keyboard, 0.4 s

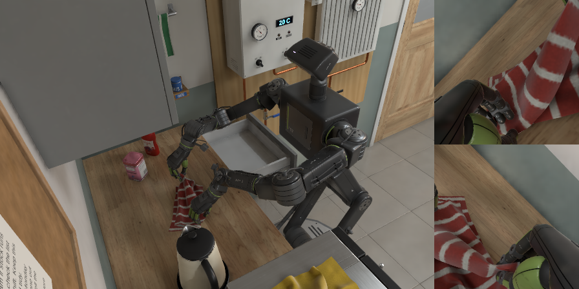R -249 1000 1043, -1 100 -2, -81 -2 -59, 0, tips 15 40 125, 21 53 126, 3 48 126, -13 47 122, -27 49 109. L -162 1077 890, -4 100 -2, 97 4 26, 15, tips 16 -35 122, 21 -63 124, 4 -66 124, -13 -64 122, -28 -66 109. Base. Camera 2002, -6 62 78, 100 9 0

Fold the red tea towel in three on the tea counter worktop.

L> a3 f1 x15 thumb 0 -9 -4 index 0 8 -2 middle 0 7 -2 ring 0 5 0 little 0 5 0
